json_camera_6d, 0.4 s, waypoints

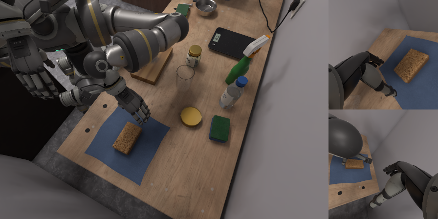R -302 -82 449, -1 43 90, 32 86 -40, 81, tips 13 -10 103, 18 89 104, 3 90 105, -11 90 102, -24 88 86. L -110 17 579, 0 41 91, -78 -57 26, 79, tips 13 7 104, 17 -83 106, 3 -86 105, -10 -86 102, -23 -85 87. Camera 632, 1 -43 -90
{"right": {"position": [-0.302, -0.082, 0.449], "rotation": [0.946, -0.288, 0.150, 0.324, 0.856, -0.402], "gripper": 0.081, "thumb": [0.013, -0.010, 0.103], "index": [0.018, 0.089, 0.104], "middle": [0.003, 0.090, 0.105], "ring": [-0.011, 0.090, 0.102], "little": [-0.024, 0.088, 0.086]}, "left": {"position": [-0.110, 0.017, 0.579], "rotation": [-0.627, 0.710, -0.321, -0.779, -0.573, 0.255], "gripper": 0.079, "thumb": [0.013, 0.007, 0.104], "index": [0.017, -0.083, 0.106], "middle": [0.003, -0.086, 0.105], "ring": [-0.010, -0.086, 0.102], "little": [-0.023, -0.085, 0.087]}}

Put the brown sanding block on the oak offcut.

{"right": {"position": [-0.302, -0.082, 0.449], "rotation": [0.946, -0.289, 0.149, 0.325, 0.856, -0.402], "gripper": 0.081, "thumb": [0.013, -0.010, 0.103], "index": [0.018, 0.089, 0.104], "middle": [0.003, 0.090, 0.105], "ring": [-0.011, 0.090, 0.102], "little": [-0.024, 0.088, 0.086]}, "left": {"position": [-0.138, 0.084, 0.584], "rotation": [-0.439, 0.838, -0.325, -0.898, -0.403, 0.175], "gripper": 0.079, "thumb": [0.013, 0.007, 0.104], "index": [0.018, -0.085, 0.105], "middle": [0.003, -0.086, 0.105], "ring": [-0.010, -0.086, 0.102], "little": [-0.023, -0.085, 0.087]}}
